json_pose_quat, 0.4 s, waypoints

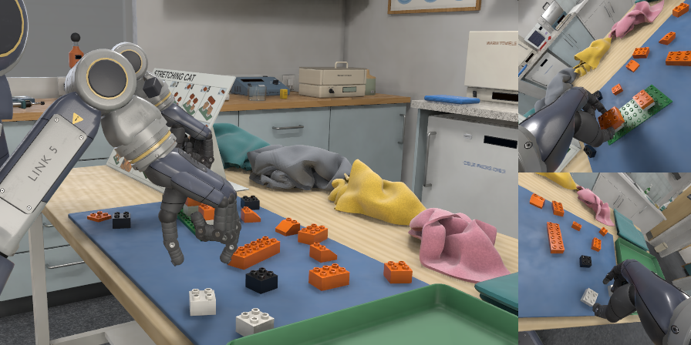R 333 -208 84, 0 0 -100, 93 -36 0, 27, tips 15 18 124, 15 76 125, 6 44 75, -10 40 66, -22 39 60. L 480 159 93, -3 0 -100, -98 20 3, 16, tips 15 -25 124, 15 -67 126, 7 -45 63, -10 -42 56, -22 -42 51. Base. Camera 44 -829 338, 50 84 -22, 86 -51 2
{"right": {"position": [0.333, -0.208, 0.084], "rotation": [0.002, -0.825, -0.565, 0.000], "gripper": 0.027, "thumb": [0.015, 0.018, 0.124], "index": [0.015, 0.076, 0.125], "middle": [0.006, 0.044, 0.075], "ring": [-0.010, 0.040, 0.066], "little": [-0.022, 0.039, 0.060]}, "left": {"position": [0.480, 0.159, 0.093], "rotation": [0.010, 0.632, -0.775, -0.009], "gripper": 0.016, "thumb": [0.015, -0.025, 0.124], "index": [0.015, -0.067, 0.126], "middle": [0.007, -0.045, 0.063], "ring": [-0.010, -0.042, 0.056], "little": [-0.022, -0.042, 0.051]}, "base": [0.000, 0.000, 0.000]}

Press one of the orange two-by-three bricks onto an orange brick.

{"right": {"gripper": 0.028, "thumb": [0.015, 0.017, 0.124], "ring": [-0.011, 0.040, 0.066], "little": [-0.021, 0.038, 0.060]}, "left": {"position": [0.490, 0.165, 0.085], "rotation": [0.010, 0.658, -0.753, -0.010], "gripper": 0.001, "thumb": [0.015, -0.035, 0.122], "index": [0.016, -0.057, 0.123], "ring": [-0.011, -0.042, 0.057], "little": [-0.021, -0.042, 0.051]}}
